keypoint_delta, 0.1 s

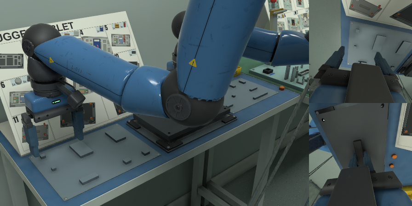R 80 437 841, 0 100 -1, -63 0 78, 21. L -214 420 640, 0 100 0, 78 0 63, 94. Base. Camera 487, 0 45 89, 100 0 0

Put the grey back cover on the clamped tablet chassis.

R500498500488499516514499483 L500500500 B500500500
